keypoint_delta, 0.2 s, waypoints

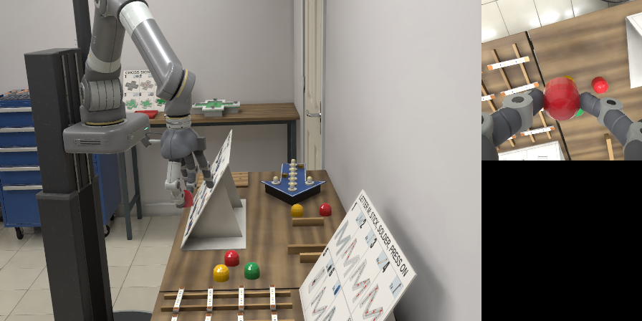R -156 464 1312, 1 100 2, 31 -3 95, 34, tips 0 -30 175, 30 96 176, 0 28 177, -30 100 174. Base. Camera 700, -1 28 96, 100 3 0

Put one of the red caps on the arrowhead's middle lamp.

R513449523505499515494500488t500518494i500499500m500473490r500499501 B501500500
